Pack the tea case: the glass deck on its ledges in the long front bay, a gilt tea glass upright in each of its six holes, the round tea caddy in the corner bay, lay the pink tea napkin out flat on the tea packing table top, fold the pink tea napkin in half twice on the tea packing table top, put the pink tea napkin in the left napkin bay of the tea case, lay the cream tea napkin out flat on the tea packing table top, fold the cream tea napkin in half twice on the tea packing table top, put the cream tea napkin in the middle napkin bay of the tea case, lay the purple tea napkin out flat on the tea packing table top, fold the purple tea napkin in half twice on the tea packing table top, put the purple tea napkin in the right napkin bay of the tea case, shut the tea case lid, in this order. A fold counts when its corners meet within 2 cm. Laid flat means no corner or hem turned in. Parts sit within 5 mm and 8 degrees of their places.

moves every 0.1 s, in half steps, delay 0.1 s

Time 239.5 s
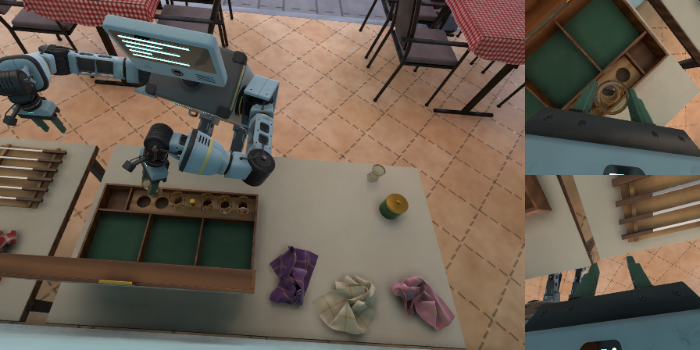C560 R328711412499600501400499506050e315689480 L419718358464591478447500585052e510697368

L500562500e503548494
L502542500e504538496
L500524500e500520498
L500512500e502504500
L500504500e500502500
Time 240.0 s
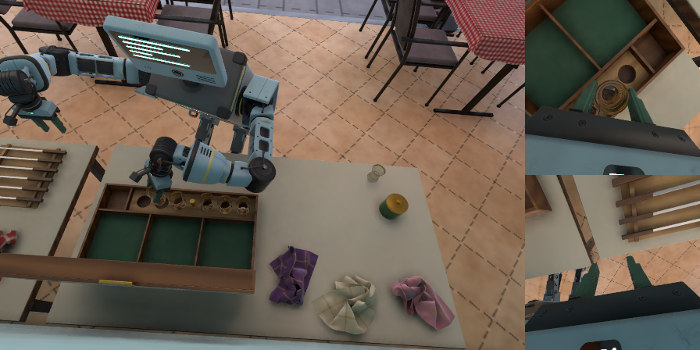C560 R328711412499600501400499506050e315690479 L418729358464590478447500585052e511705367

hold
hold
hold
L500502500
L500504500
L500508500
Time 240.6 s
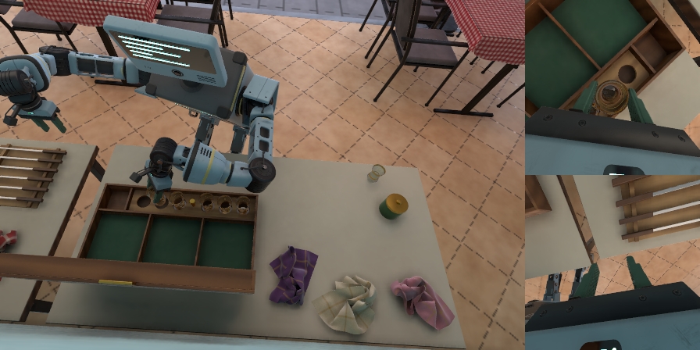C560 R328711412499600500400499506050e315690479 L418730358463590478447500585052e511706367

L500510500
L500512500
L500512500
L500510502
L500508502
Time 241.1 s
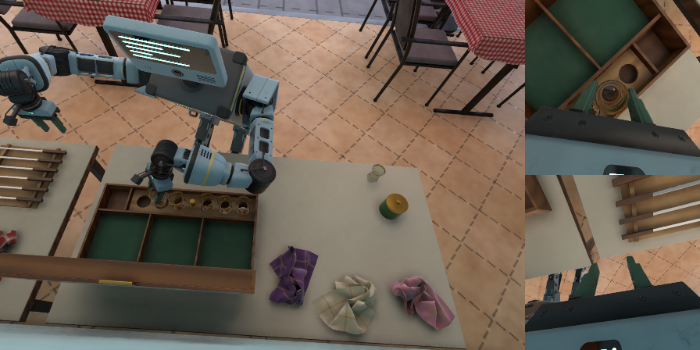C560 R328711412499600500400499506050e315690479 L418732358464590478447500585052e512707367

L500510500
L502512498
L502510498
L500510500
L500510502
